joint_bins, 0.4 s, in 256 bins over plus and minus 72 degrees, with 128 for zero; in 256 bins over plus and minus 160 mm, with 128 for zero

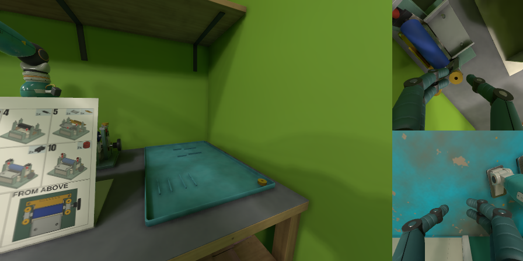R joints -1 34 -76 53 -31 -18 37, -83 -337 347, 0 0 -100, 34 94 0, 33, tips 0 -26 146, 12 24 147, -12 24 147. L joints 92 135 -109 70 -61 77 158, 111 776 976, 0 1 -100, -86 -51 0, 32, tips 0 25 145, 12 -24 147, -12 -24 146. Torso joints 450. Base. Head 46 11. Camera 170 67 1047, 68 70 -19, 72 -70 0

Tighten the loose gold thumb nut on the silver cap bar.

128 128 128 128 128 128 128 67 128 128 128 128 128 128 128 128 128 127 128 128 128 129 128 132 42 128 122 128 128 135 128 128 134 129 128 128 128 128 128 128
